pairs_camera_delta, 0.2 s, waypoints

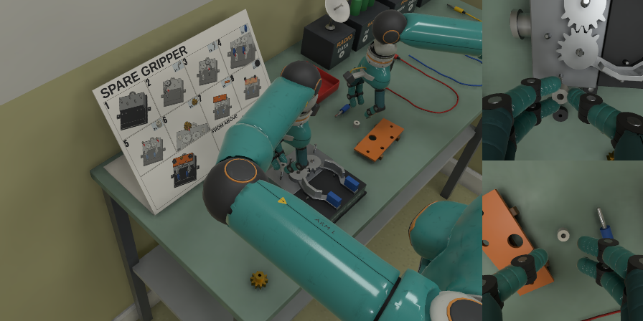R 301 -134 1249, -5 63 77, -45 -71 55, 27, tips 0 -23 146, 12 22 147, -12 21 147. L 92 8 1078, -6 64 77, 71 57 -42, 5, tips 0 12 146, 12 -10 147, -12 -10 147. Base. Camera 915, 3 -66 -75

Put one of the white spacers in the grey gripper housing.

R: position x=-1 y=+0 z=+0 rotation rx=+0.0 ry=-0.4 rz=-0.4 grip=-1 thumb thumb_x=+0 thumb_y=+0 thumb_z=+0 index index_x=+0 index_y=+0 index_z=+0 middle middle_x=+0 middle_y=+0 middle_z=+0 | L: position x=+0 y=+1 z=+4 rotation rx=+0.4 ry=+0.2 rz=+0.0 grip=-5 thumb thumb_x=+0 thumb_y=-5 thumb_z=-2 index index_x=+0 index_y=+4 index_z=-1 middle middle_x=+0 middle_y=+5 middle_z=-2 | base forward=+0 left=+0 turn_left=+0.0
